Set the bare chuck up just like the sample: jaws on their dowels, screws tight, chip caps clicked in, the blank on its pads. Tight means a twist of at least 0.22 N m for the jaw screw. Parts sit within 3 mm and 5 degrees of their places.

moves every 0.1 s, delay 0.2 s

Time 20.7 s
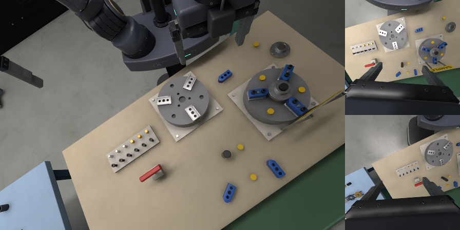C571 R398568290499600500598501521110e396527366 L509575303500600500598500522110e533528376

B506514477
hold
hold
hold
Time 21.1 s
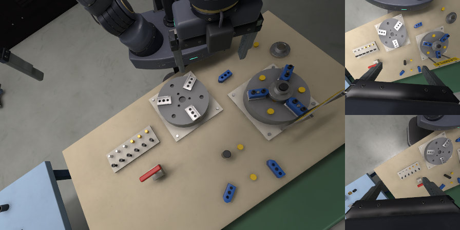C571 R397568294499600500599501514110e401527371 L508575299500600500599500514110e538528370

hold
hold
R503512498500498500460 L511505506
R505526495500497500460 L521511512
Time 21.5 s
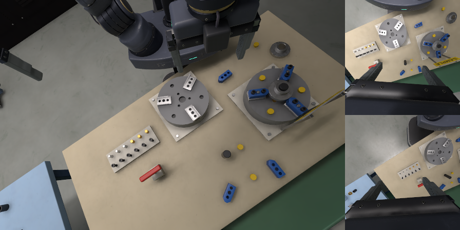C571 R396568294500600500599500514110e401527371 L507575299500600500599500514110e538528370

R507540492500495500460 L533517517
R509549489500494500500 L541522521
R509555487499493500500 L544524523
R509556486499493500500 L545525524
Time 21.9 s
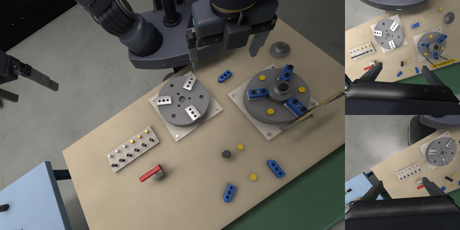C571 R399584290500600501598500521110e401527368 L519582305500600500599500514110e545527379

R509555487499493500500 L544525525
R509556487500493500460 L544525526
R509555487499493500460 L543524526
R508555486499493500462 L542524526
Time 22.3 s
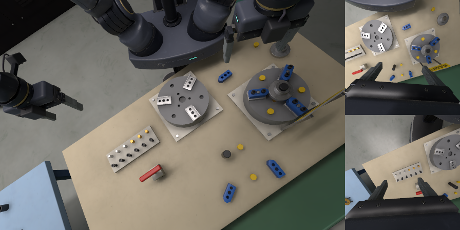C571 R402608284499600501595500531070e403529360 L538593315500600500599500514110e552526391

R508556486499492500500 L542525527
R508556487499493500500 L542525528
R509555487499493500500 L541525528
R509555486499493500500 L541524528
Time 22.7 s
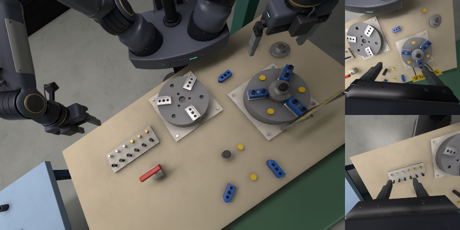C571 R406631278499600500591500541042e406534346 L555603325500600500599500514110e555527402

R508555486500493500500 L541524529
R508554486500493499500 L540524529
R507550487499493499500 L535522527
R507546489499494500500 L531520525
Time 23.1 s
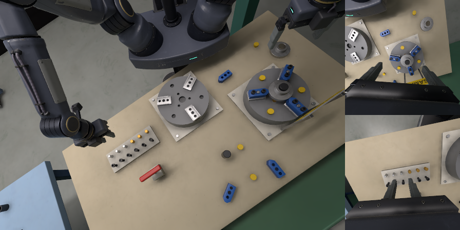C571 R409655272500600501587500550032e408544330 L573614337500600500599500514110e554528408

R505534492499496500500 L524515519
R503522495499497500500 L516509513
R501511498 L508504508
hold
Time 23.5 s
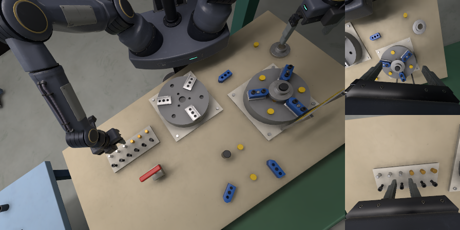C571 R411669268500600500583500555032e408552322 L582620344500600500599500514110e554528408

hold
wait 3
R500498501 L499499501
hold
hold
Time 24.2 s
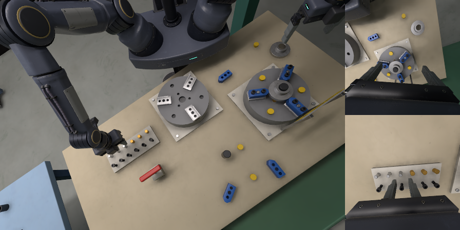C571 R412671268500600500583500556032e409553320 L584621345500600500599500514110e554528408

R499499502
hold
R499500501 L500499501
R497502501
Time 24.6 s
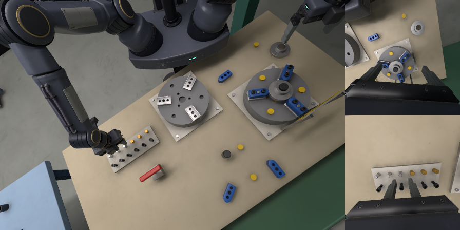C571 R412671268500600500583500556032e408553320 L584621345500600500599500514110e554528409

R494505502
R494511502
R496518502
R498524501
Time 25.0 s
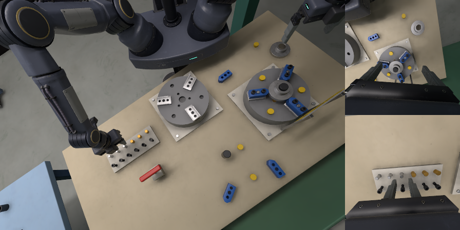C571 R410672269500600500583500556032e408554320 L584621345500600500599500514110e554528409

R499525501
R500520501
R500512501
R500505501
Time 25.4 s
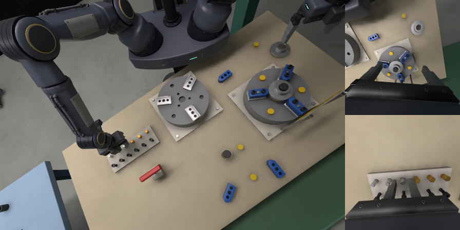C571 R409683269500600500583500556032e407561315 L584621345500600500599500514110e554528409

R500501501
hold
hold
R499499501500500500468
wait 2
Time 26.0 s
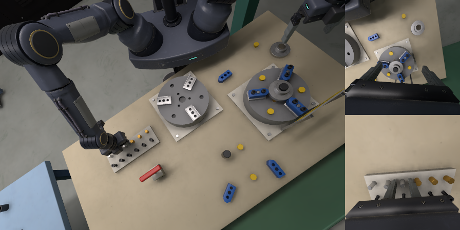C571 R409684269500600500583500556032e407562314 L584621345500600500599500514110e554528409

hold
hold
hold
R500493501
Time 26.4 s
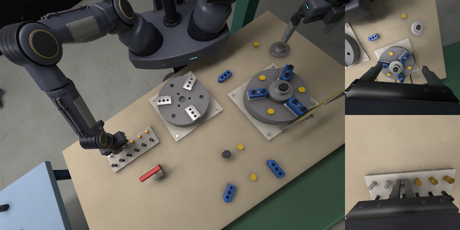C571 R409684269500600500583500556011e407562314 L584621345500600500599500514110e554528409

R500482501
R504471505
R512465513
R522468523
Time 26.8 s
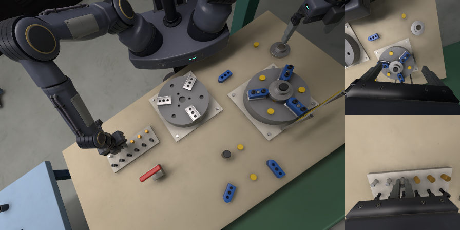C571 R410678269500600500583500556010e407557317 L584621345500600500599500514110e554528409

R532476533
R537483539
R539485540
R538486540
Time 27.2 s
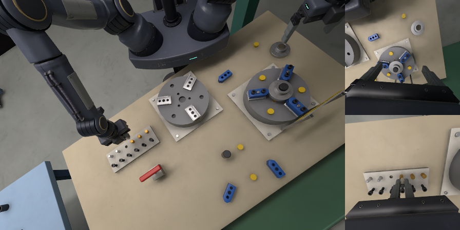C571 R422667281500600499583500556010e413545327 L584621345500600500599500514110e554528408

R539485542
R538485541
R538485541501500500500
R538486540
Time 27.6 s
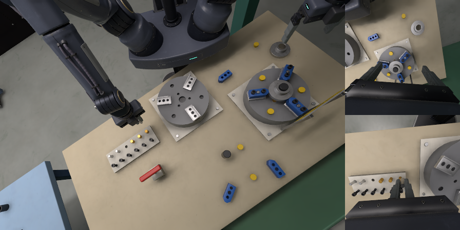C571 R438661298500600499583501556010e421536336 L584621345500600500599500514110e554528408

R539485541e520485526
R534491537
R529502532
R519512521
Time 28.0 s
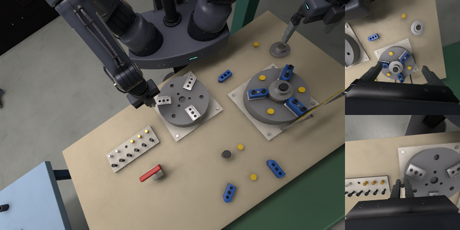C571 R454656314500600500583501556010e430530346 L584621345500600500599500514110e554527408

R509517510
R502514503
R499507501
hold
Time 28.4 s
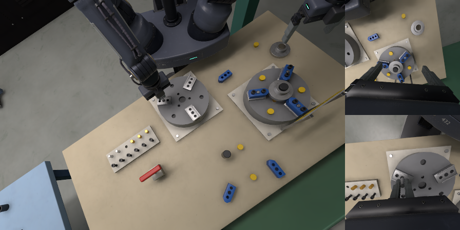C571 R459662320500600500583500556010e436532345 L584621345500600500599500514110e554527408

hold
R499499500
hold
hold
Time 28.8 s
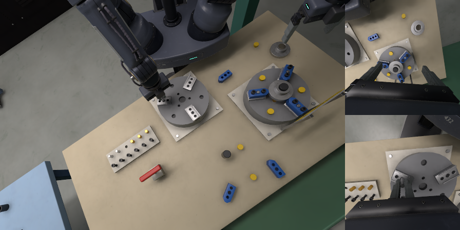C571 R459662320500600500583500556010e437533343 L584621345500600500599500514110e554527408

R498500500
L499499501
hold
hold
R500499501
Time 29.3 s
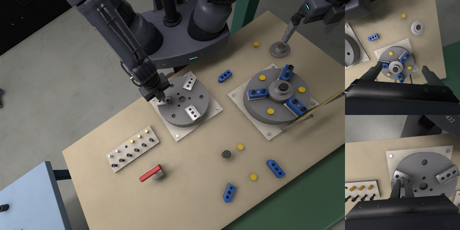C571 R459663319500600500583500556010e437533343 L584621345500600500599500514110e554527408

R500500500
R501501499
R500503499
R500504500
R499504501
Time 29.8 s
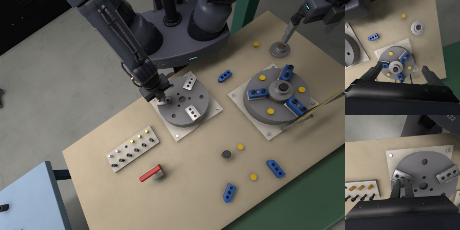C571 R459663319500600500583500556010e438533342 L584621345500600500599500514110e554527408

R499505500
R500506500
R500505500
R500505500
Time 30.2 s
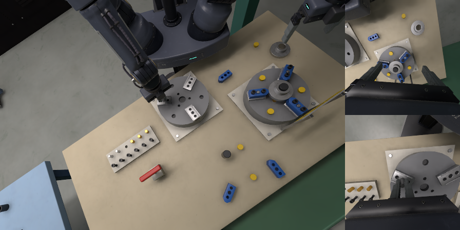C571 R459665319500600501583500556010e438534341 L584621345500600500599500514110e554527408

R500504500
R499499501500500500500
R499499500
hold
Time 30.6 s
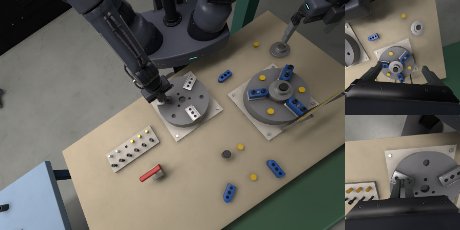C571 R459666319500600500583500556010e440535340 L584621345500600500599500514110e554527408

hold
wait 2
R500500500499500500511
hold
R500500500499500499500
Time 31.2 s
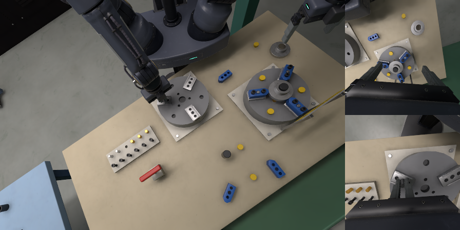C571 R459666319499600501583500556010e440535340 L584621345500600500599500514110e554527408

hold
hold
hold
hold
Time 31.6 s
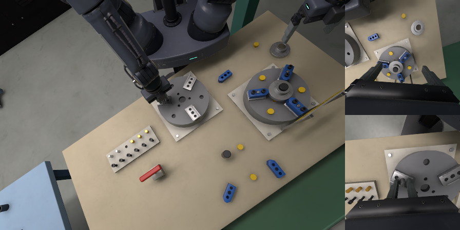C571 R459667319500600500583500556021e440535340 L584621345500600500599500514110e554527408

R499491501
R499480501
R493474495
R483476486500500500510
R472487474
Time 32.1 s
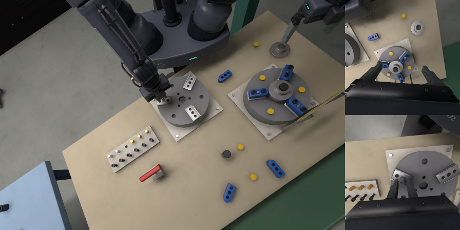C571 R458660318500600500583500556021e435532345 L584621345500600500599500514110e554527408

R464501467
R460510462
R458512461499500500500
R458512461
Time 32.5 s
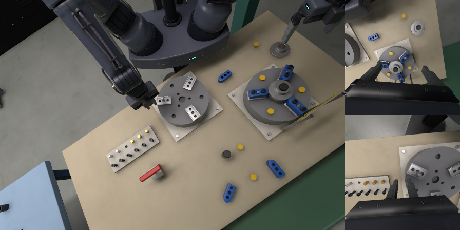C571 R445659305500600501583499556031e425534341 L584621345500600500599500514110e554527408

R458512461
R459512462
R459512461
R459512461
